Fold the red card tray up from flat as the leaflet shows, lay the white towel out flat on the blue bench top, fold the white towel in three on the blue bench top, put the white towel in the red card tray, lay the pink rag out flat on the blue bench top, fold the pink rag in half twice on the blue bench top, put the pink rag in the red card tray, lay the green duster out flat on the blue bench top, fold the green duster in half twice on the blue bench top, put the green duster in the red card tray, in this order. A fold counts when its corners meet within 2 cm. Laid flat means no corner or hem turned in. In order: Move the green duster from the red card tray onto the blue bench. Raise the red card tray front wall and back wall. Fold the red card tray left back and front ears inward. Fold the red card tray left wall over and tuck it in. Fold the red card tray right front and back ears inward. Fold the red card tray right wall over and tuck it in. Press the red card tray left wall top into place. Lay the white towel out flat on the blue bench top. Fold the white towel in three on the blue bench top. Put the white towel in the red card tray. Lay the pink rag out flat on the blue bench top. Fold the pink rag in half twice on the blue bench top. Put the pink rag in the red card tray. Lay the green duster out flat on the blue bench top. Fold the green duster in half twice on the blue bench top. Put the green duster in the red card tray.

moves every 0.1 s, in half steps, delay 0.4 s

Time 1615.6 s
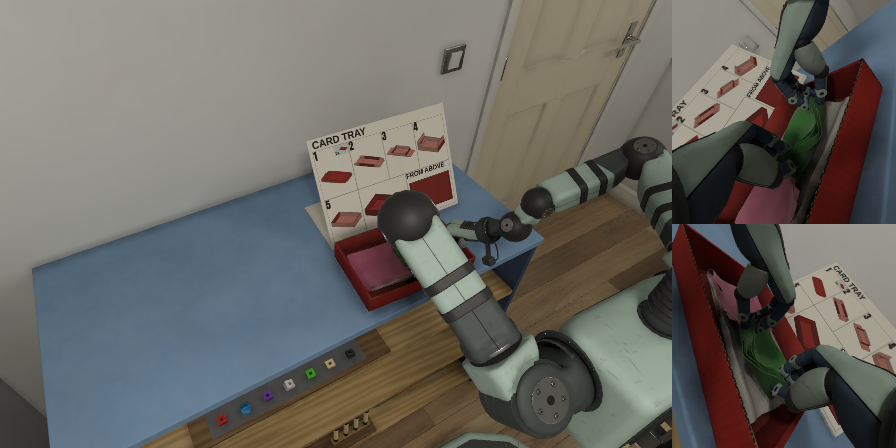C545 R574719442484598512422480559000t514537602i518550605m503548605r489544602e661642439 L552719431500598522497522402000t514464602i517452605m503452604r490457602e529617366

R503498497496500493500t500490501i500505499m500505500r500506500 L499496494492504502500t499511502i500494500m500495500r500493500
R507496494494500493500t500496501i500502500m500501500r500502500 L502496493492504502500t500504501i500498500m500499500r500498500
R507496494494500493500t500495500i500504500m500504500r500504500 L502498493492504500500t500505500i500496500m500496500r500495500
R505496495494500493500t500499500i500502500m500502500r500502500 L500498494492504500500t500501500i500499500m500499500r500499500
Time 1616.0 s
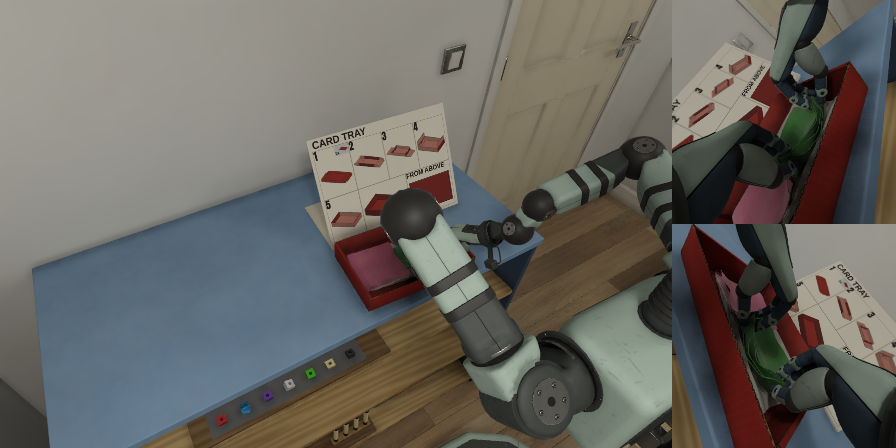C545 R575720441486599510421483559005t513532604i518550605m503550605r489549602e659641439 L553719429501599517496517401005t513468603i518451605m504450605r490451602e530616365

R501496496496500493500t500496500i500505500m500505500r500505500e494500500 L499496494492504500500t500504500i500496500m500496500r500496500
R501496496496500493500t500499500i500501500m500501500r500501500 L500496494492506502500t500501500i500499500m500499500r500499500
R503498495497500495500t500496500i500504500m500504500r500504500 L500498494492506502500t500504500i500496500m500496500r500496500
R503496497497500495500t500495500i500504500m500505500r500505500 L501498496494504500500t500505500i500495500m500494500r500494500
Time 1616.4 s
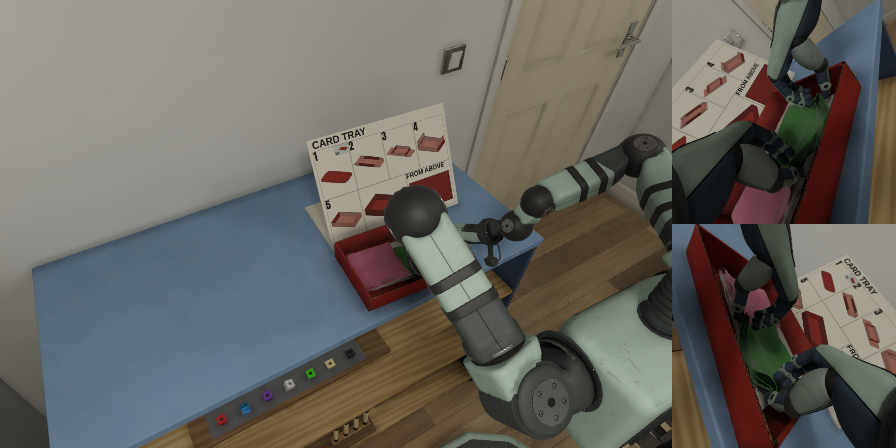C545 R576719440491599506420489559016t513525605i517553605m503553605r489554602e658639438 L553719428501599510493510401015t513475605i518447605m503447605r490446602e531614365

Li500495500
Ri500503500
Lm500499500
L501498498
